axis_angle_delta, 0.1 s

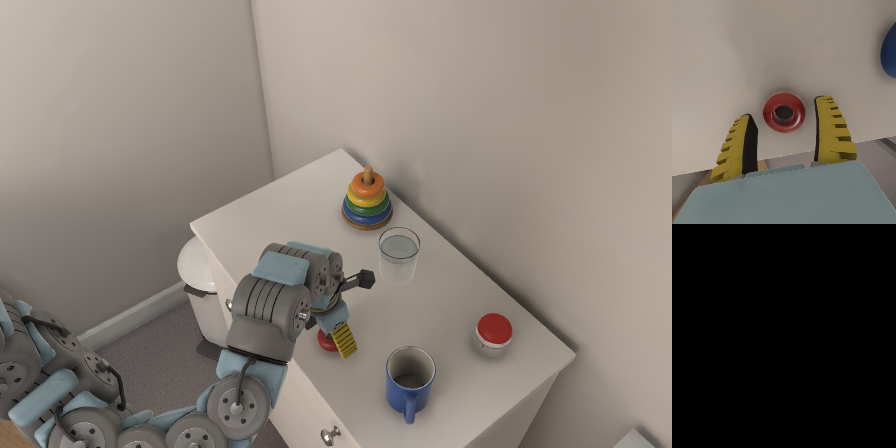R 247 -450 24, 6 -14 -99, -92 -39 0, 73. Base. Camera -307 -343 948, 65 -14 -74, -23 -97 -2

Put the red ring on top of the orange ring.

position: 0.0 0.0 -0.5; gripper: 7.2
base: 0.0 0.0 0.0
